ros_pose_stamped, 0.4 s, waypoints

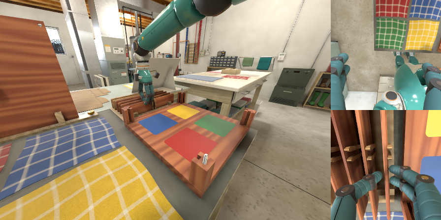R 625 -335 70, 0 0 -100, -100 -1 0, 12, tips 0 -15 145, 12 14 147, -12 14 147. L 333 286 525, 0 0 -100, 0 -100 0, 126, tips 0 75 145, 12 -74 147, -12 -74 147. Base. Head -42 25. Camera 176 -62 259, 67 -61 -42, -67 -74 0
right_pose: {position: {x: 0.6247, y: -0.3345, z: 0.0700}, orientation: {x: 0.710, y: -0.704, z: 0.000, w: 0.002}}
right_gripper: {position: 0.0121}
right_thumb: {thumb_x: 0.0000, thumb_y: -0.0152, thumb_z: 0.1453}
right_index: {index_x: 0.0115, index_y: 0.0140, index_z: 0.1469}
right_middle: {middle_x: -0.0115, middle_y: 0.0140, middle_z: 0.1469}
left_pose: {position: {x: 0.3334, y: 0.2859, z: 0.5254}, orientation: {x: -1.000, y: 0.001, z: 0.001, w: 0.001}}
left_gripper: {position: 0.1261}
left_thumb: {thumb_x: 0.0000, thumb_y: 0.0751, thumb_z: 0.1454}
left_index: {index_x: 0.0115, index_y: -0.0741, index_z: 0.1465}
left_middle: {middle_x: -0.0115, middle_y: -0.0741, middle_z: 0.1465}
base: {forward: 0.0000, left: 0.0000, turn_left: 0.000}
head: {pan: -0.731, tilt: 0.435}

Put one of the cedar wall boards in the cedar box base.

right_pose: {position: {x: 0.6249, y: -0.3348, z: 0.0684}, orientation: {x: 0.710, y: -0.704, z: 0.000, w: 0.002}}
right_gripper: {position: 0.0045}
right_thumb: {thumb_x: 0.0000, thumb_y: -0.0112, thumb_z: 0.1453}
right_index: {index_x: 0.0115, index_y: 0.0090, index_z: 0.1469}
right_middle: {middle_x: -0.0115, middle_y: 0.0090, middle_z: 0.1469}
left_pose: {position: {x: 0.3335, y: 0.2859, z: 0.5254}, orientation: {x: -1.000, y: 0.000, z: 0.000, w: 0.000}}
base: {forward: -0.0001, left: -0.0002, turn_left: 0.000}
